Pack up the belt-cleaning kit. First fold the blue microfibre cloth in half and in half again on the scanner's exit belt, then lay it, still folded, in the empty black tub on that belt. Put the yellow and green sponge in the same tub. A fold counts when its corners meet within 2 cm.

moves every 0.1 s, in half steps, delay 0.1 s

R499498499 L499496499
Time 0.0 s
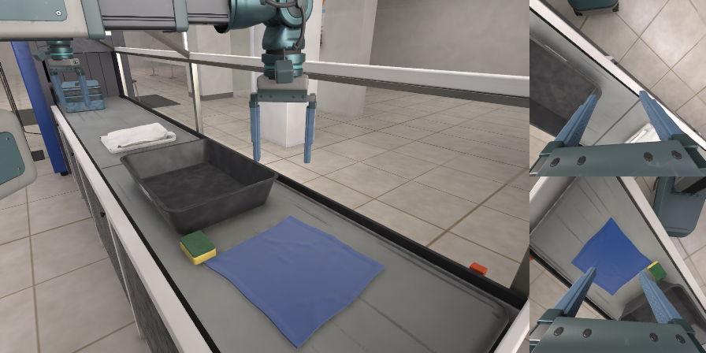C525 R501551380500600500401500514080e480488366 L332551510500600500401500514080e329488485

R499500499 L499500499
R497510497e500512500 L499510499e500512500
R497522497e499524499 L497522497e499524499
R499534499e500536500 L497534497e499536499
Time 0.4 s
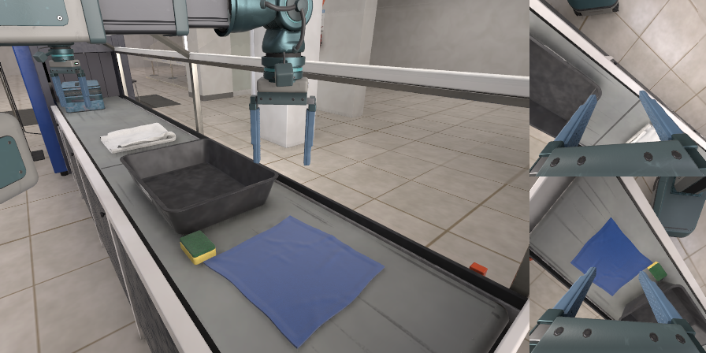C525 R501553380500600500401500514080e480489367 L332553510500600500401500514080e329489485

R500544497e500542500 L499544499e500542500
R499552499e500544500 L499552499e500544500
R499554499e500544500 L500554497e500544500
R499556499e500544500 L499556496e500544500
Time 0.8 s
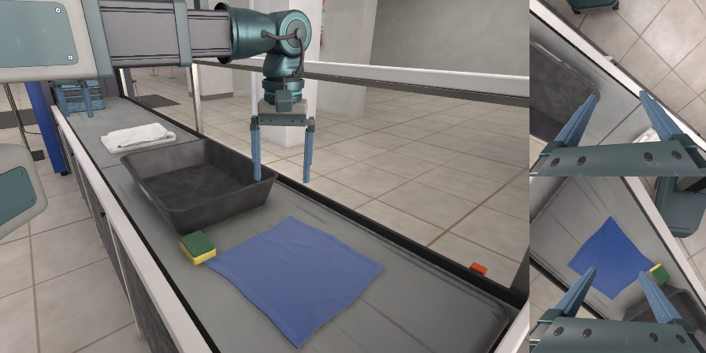C525 R501562380500600500401500514080e480498367 L332562510500600500401500514080e329498485

R497554497e499544499 L499554499e500544500
R497556497e499544499 L499556499e500544500
R499554499e500544500 L499554499e500544500
R500556497e500544500 L497556497e499544499
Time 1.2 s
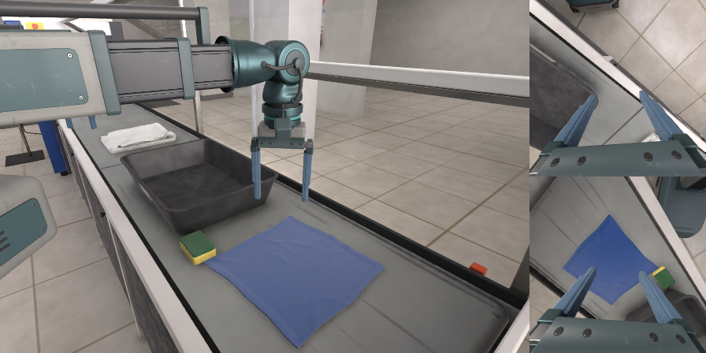C525 R501572380500600500401500514080e480508366 L332572510500600500401500514080e329508485

R500554497e500544500 L499554499e500544500
R499554499e500544500 L499554499e500544500
R499556499e500544500 L499556499e500544500
R497556497e499544499 L497556497e499544499
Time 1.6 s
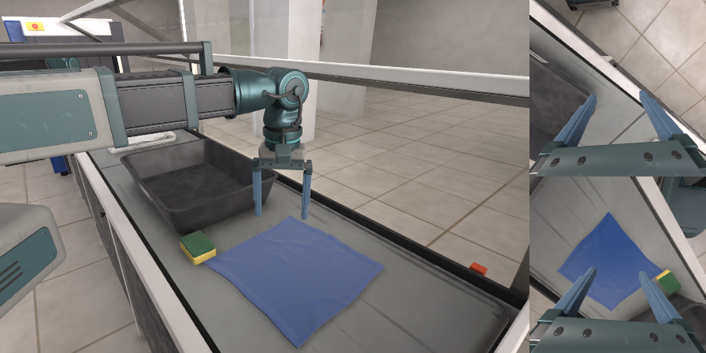C525 R501583380500600500401500514080e480521367 L332584510500600500401500514080e329521485

R497554497e499544499 L497554497e499544499
R499550499e500544500 L499550499e500544500
R499542499e500544500 L499542499e500544500
R499530499e500532500 L500530497e500532500
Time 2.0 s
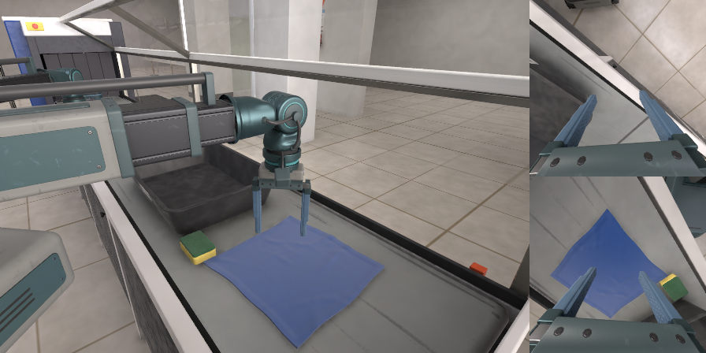C525 R501592380500600500401500514080e480528366 L332592510500600500401500514080e329528485

hold
L499498499
hold
hold
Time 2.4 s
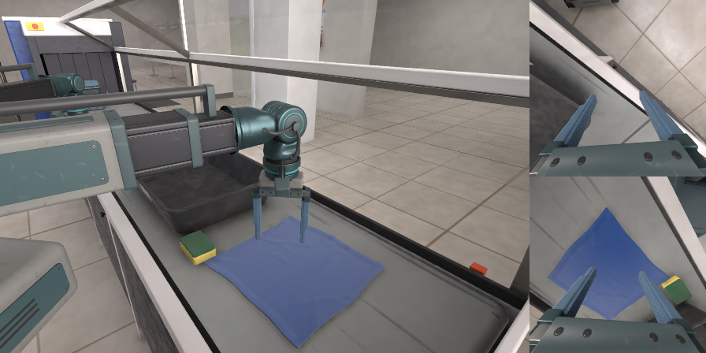C525 R501595380500600500401500514080e480532366 L332595510500600500401500514080e329532485

hold
R507498496500494500460 L537498478500516500460
R514498495500488500460 L573498459500530500460
R519498494500486500460 L590496450500536500460
R517496495500486500500 L587496450501538499500
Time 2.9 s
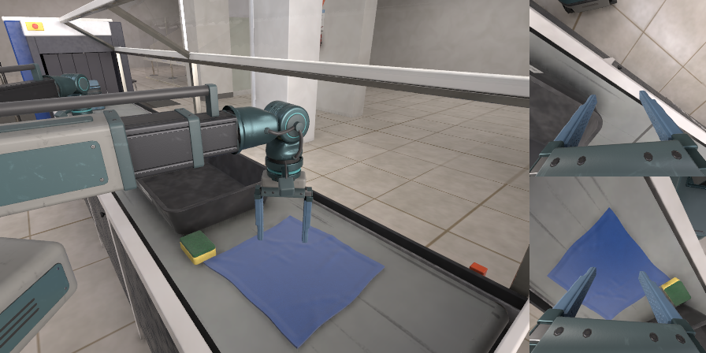C525 R503595380500600500400500510080e481532366 L340595506499600499403500525080e336532481

R517496498501486499500 L587496450501538499460
R519496497501486499462 L588498452500536500500
R517498495500486500500 L587498453499536499500
R517498495500486500500 L587498453499536499500
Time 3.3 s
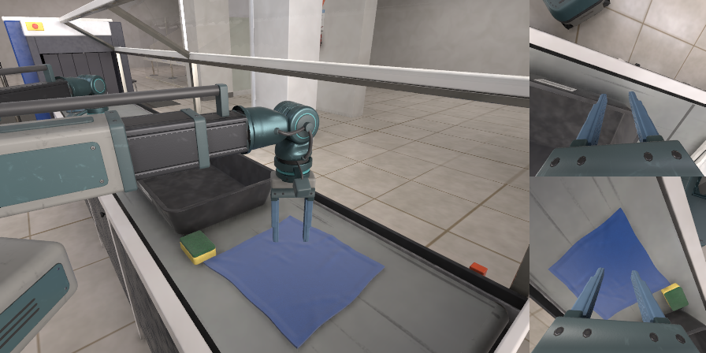C525 R507595380500600500400500499043e485532366 L359595496499600500414499551040e352532471

R517496495500486500500 L585496451500536500500
R517496495500486500500 L587496450500538500500
R516496497500486500500 L588496452499538499500
R514496495500486500500 L587498453499536499500
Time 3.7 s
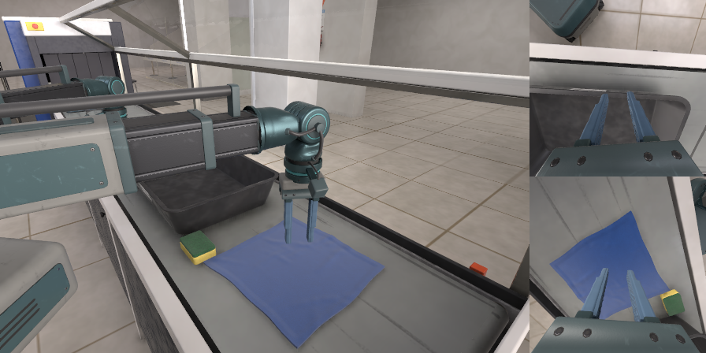C525 R512595379500600500401500487034e490532366 L380595484499600500434500575035e372532460

R517496495500486500500 L587498453501536499500
R517496495501486499500 L587496450501536499500
R517496495500486497500 L585496451499536499500
R516496497499486499500 L587496453499536499500
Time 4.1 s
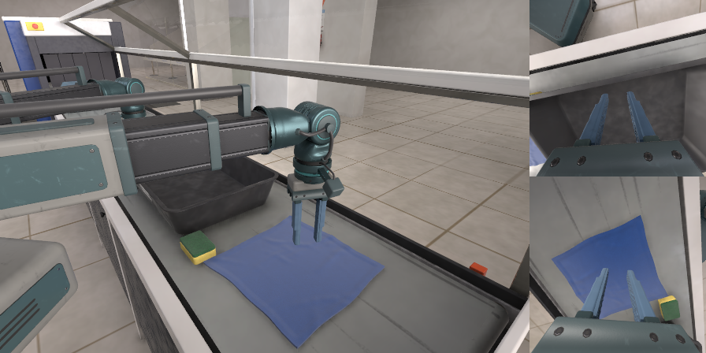C525 R515595378500600500402500478034e493532366 L397595475499600500453499588035e384532453

R516496497500486500500 L587498453500536500500
R517496495500486500500 L585496451501538499500
R517496495500486500500 L585496451500538497500
R516496497500486500500 L587496453499536499500
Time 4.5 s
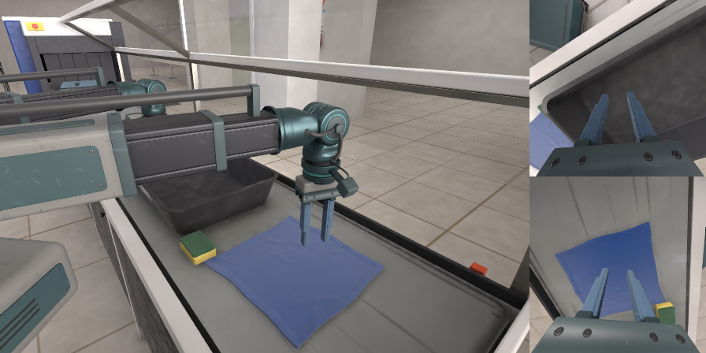C525 R519595378500600500405500468034e497532366 L416595465499600500479500598035e401532445

R516496497500486500500 L587496453500536500500
R517496495500486500500 L587496453500536500500
R517496495500486500500 L585496451500536500500
R517496495501486499500 L585496451499536499500
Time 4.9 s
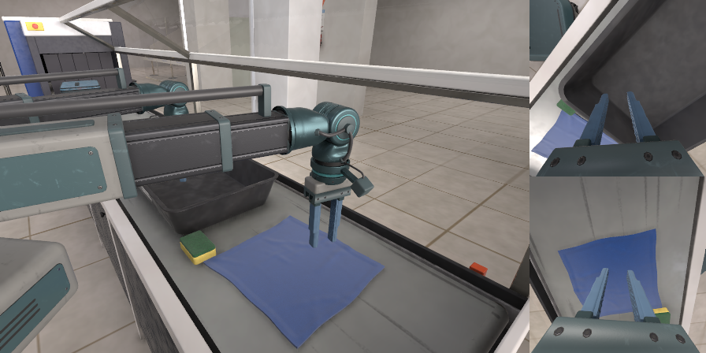C525 R524595377500600500410500457034e502532366 L437595454499600500510500600035e422532435

R516496497501486499500 L585496451500536497500
R514496495500486500500 L587496453501536499500
R516496497500486500500 L588496452500538500500
R517496495500486500500 L588496452500538500500
